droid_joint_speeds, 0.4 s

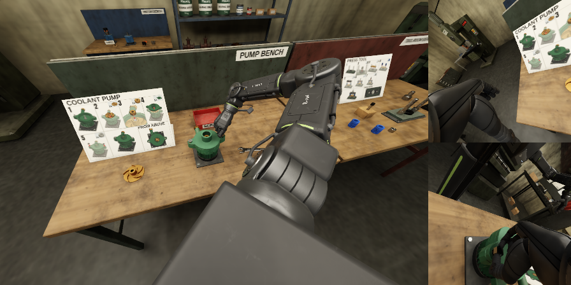R joints 17 101 -47 89 -33 70 53, 340 -483 123, 17 8 -98, -7 100 7, 6, tips 15 25 91, 15 50 91, 6 38 53, -9 35 48, -18 34 43. L joints 104 38 -90 105 68 -81 69, 560 102 305, 0 0 -100, -100 0 0, 81, tips 13 10 103, 18 -89 104, 3 -90 105, -11 -90 102, -24 -88 86. Torso joints 750. Base. Head -56 48. Camera 99 -68 599, 38 -56 -74, -83 -56 0

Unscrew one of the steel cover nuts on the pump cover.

[-0.01, 0.00, 0.01, -0.01, 0.01, 0.01, 0.01, 0.90, 0.000, -0.024, 0.010, -0.003, 0.021, 0.010, 0.000, 0.000, 0.000, 0.000, -0.002, 0.001, -0.001, -0.002, 0.000, 0.00, -0.01, 0.00, -0.01, 0.00, 0.00, 0.00, 0.00, 0.000, 0.000, 0.000, 0.000, 0.000, 0.000, 0.000, 0.000, 0.000, 0.000, 0.000, 0.000, 0.000, 0.000, 0.000, 0.000, 0.000, 0.000, 0.000, 0.00, 0.00]
